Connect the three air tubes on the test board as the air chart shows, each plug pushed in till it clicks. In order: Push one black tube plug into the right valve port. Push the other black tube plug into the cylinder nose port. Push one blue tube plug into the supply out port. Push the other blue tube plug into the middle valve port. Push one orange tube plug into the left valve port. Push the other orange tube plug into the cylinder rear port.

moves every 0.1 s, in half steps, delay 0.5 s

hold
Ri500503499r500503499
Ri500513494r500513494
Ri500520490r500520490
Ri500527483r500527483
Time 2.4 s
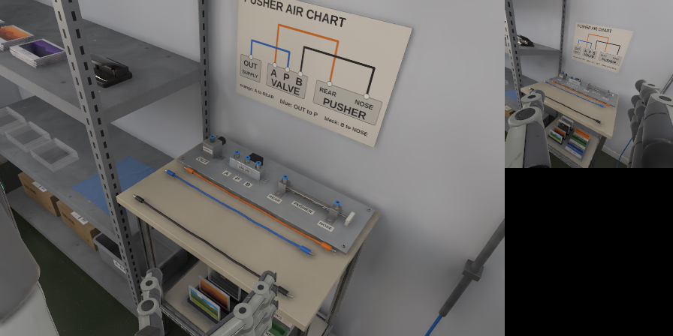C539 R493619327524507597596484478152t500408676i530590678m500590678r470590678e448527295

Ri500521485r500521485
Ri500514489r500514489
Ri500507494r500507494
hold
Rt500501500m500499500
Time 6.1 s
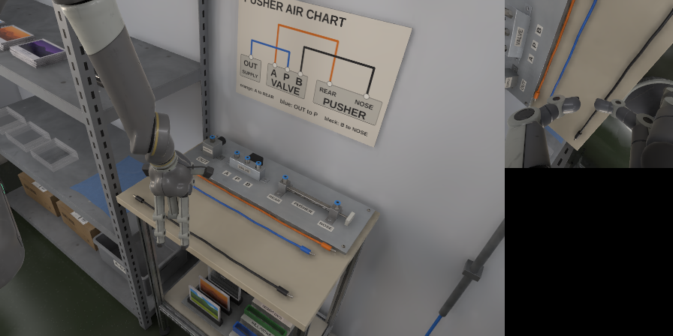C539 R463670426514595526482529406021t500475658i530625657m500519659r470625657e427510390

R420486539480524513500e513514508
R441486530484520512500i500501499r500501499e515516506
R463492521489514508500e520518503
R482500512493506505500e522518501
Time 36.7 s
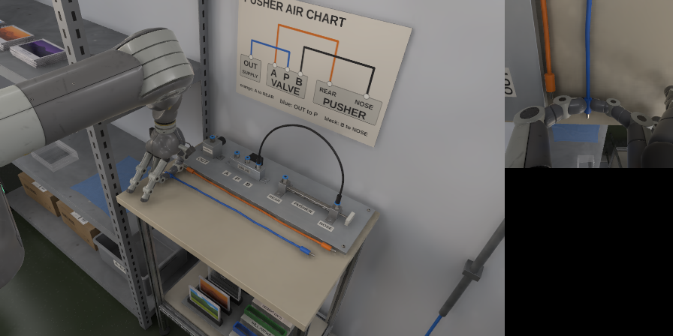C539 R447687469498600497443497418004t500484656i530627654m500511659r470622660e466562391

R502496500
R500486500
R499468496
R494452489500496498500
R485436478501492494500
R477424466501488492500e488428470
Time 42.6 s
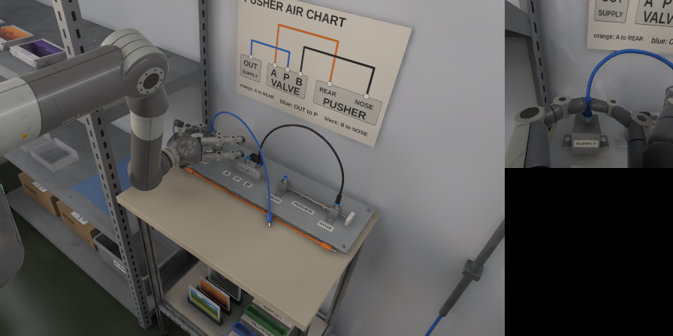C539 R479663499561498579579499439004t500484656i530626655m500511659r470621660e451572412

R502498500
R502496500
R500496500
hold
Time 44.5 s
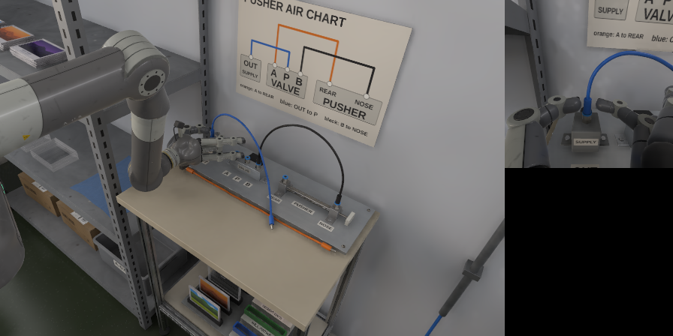C539 R479663499561499579579499439023t500476657i530625656m500522660r470621660e451572412

R485474437476500509500r500503497e491410478
R496470431468502511500r500503497
R504472428460502514500r500503497
R506474428458500514500r500503497
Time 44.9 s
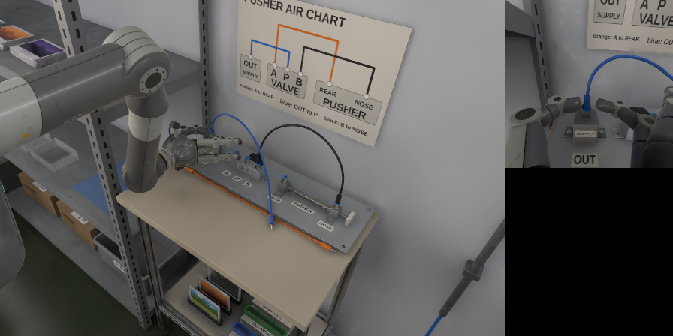C539 R476662494561501579579499439023t500476658i530625656m500522660r470621661e453570411

R506478430460500514500r500503497
R510482433461500515500r500503497
R509484437464498513500r500503497
R511488439466496513500
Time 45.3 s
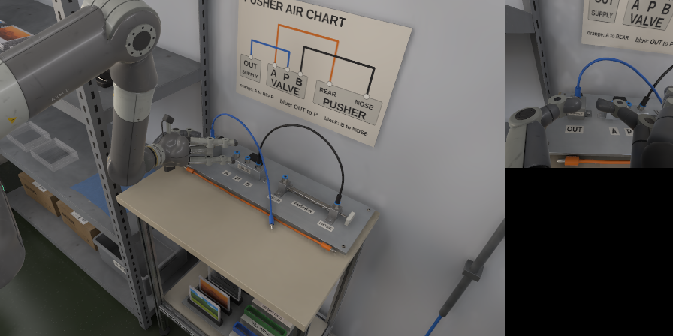C539 R474657480561521577579493439023t500476658i530625656m500522660r470619662e451551406

R512490443465496515500r500505496
R516494446467494515500
R518496448467492515500r500506495
R522498449467490515500r500505496
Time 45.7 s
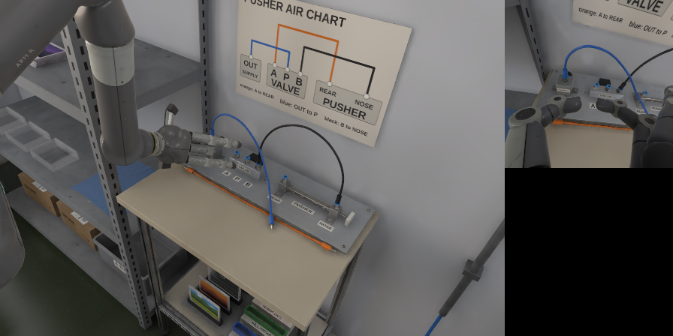C539 R475653465557548567581484443023t500476658i530625656m500522660r470617664e441526396

R519500452469488516500r500504496
R521504453469488518500
R525508451469488520500
R527510453469486520500
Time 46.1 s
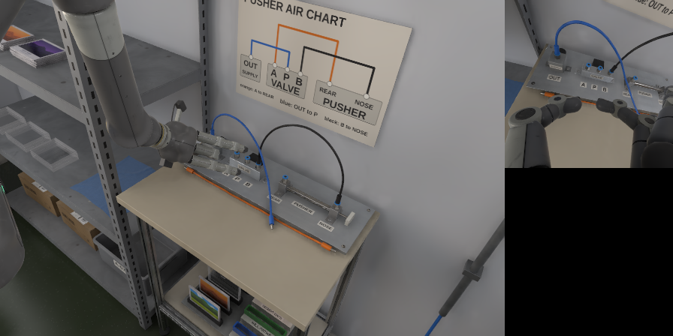C539 R478652452548568555585479451023t500476658i530625656m500522660r470620661e434512386

R529512454471484520500
R531518454471482522500
R535522455472480524500
R537528457474480527500
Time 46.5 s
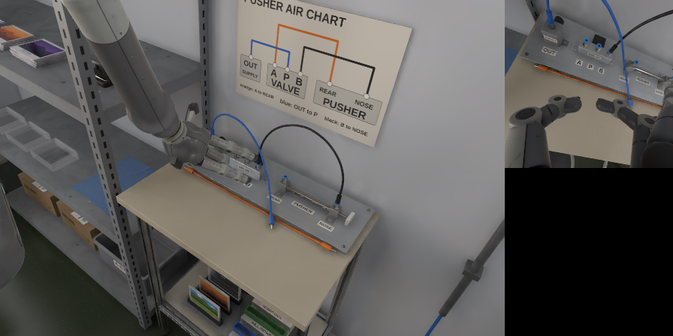C539 R482653439533586539592481466023t500476658i530625656m500522660r470624657e431506376

R538532459474478527500
R540536461478478527500
R538542463480478527500
R531546470485482522500
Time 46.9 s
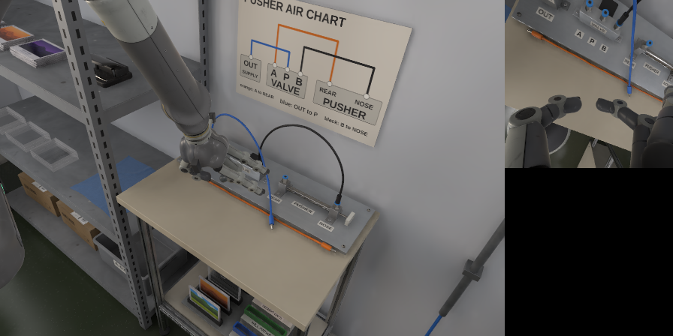C539 R489657429514597522598490482023t500476658i530625656m500522660r470624657e440509372

R523548479489488517500
R514546490493492509500
R507544497
R504538503500500500500
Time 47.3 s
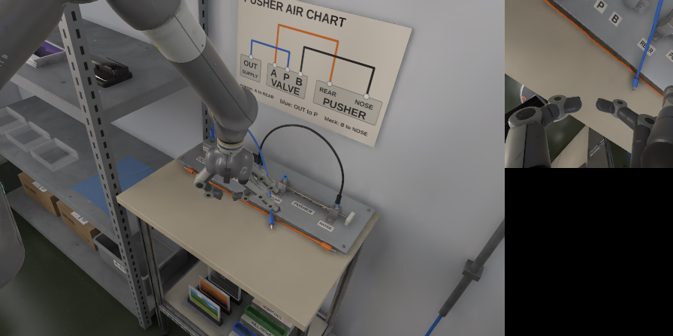C539 R496663421494600507600506498023t500476658i530625656m500522660r470624657e450518372

R501530504
R502520502e510516499
R502512502
R500506500
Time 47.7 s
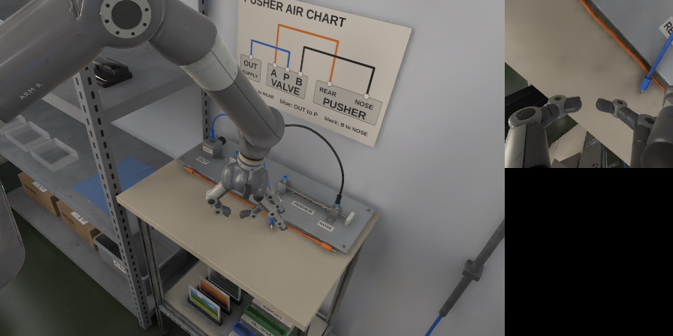C539 R500674416482598499598518506023t500476658i530625656m500522660r470624657e461532374

hold
hold
hold
R494500499
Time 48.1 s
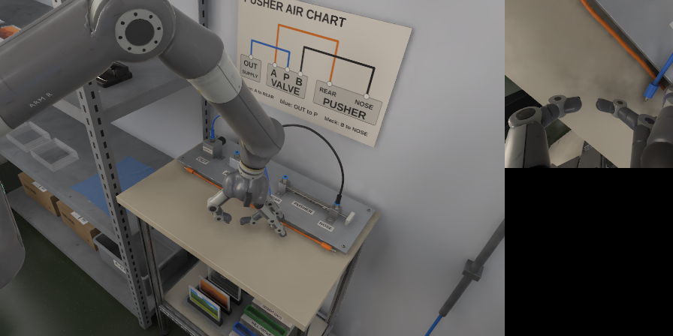C539 R501680417482598499598518505023t500476658i530625656m500522660r470624657e464538375

R484500500
R472502500
R464504499
R460506496
R460504496
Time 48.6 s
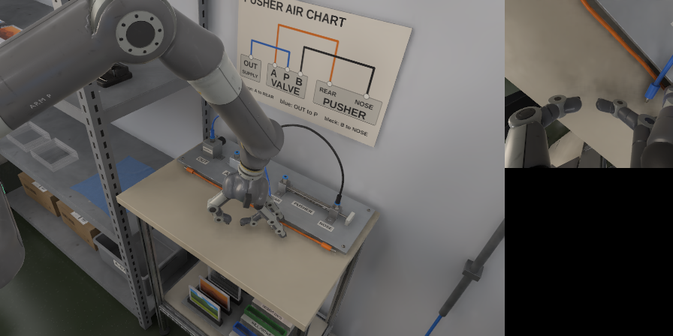C539 R500680417483598499598518505023t500476658i530625656m500522660r470624657e464537375

R460502498
R460500500
R466492499
R474482500
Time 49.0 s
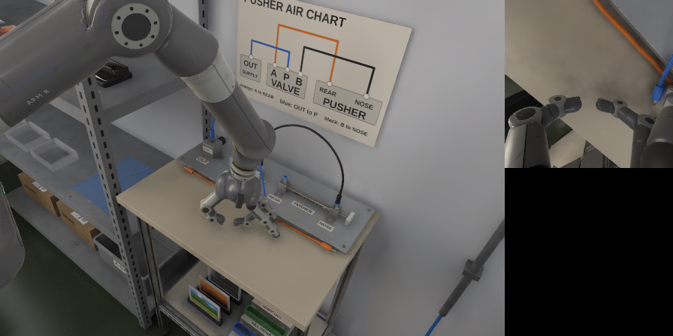C539 R494681417483598499598517505023t500476658i530625656m500522660r470624657e462534376

R494468501500500500500
R518458501501500496500
R548470503500502488500
R572486504499506482500
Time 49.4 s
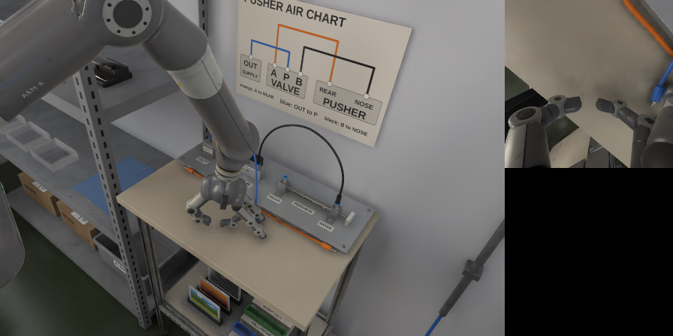C539 R486682416483599499598517505023t500476658i530625656m500522660r470624657e460532376

R588498507499506478500
R590504507501506476500
R572504503501504480500
R550502501500504484500
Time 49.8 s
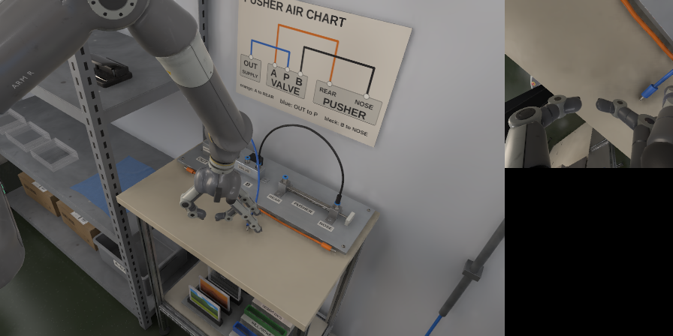C539 R486674417486599500599514505023t500476658i530625656m500522660r470624657e455526376

R526500504
R508500501
hold
hold
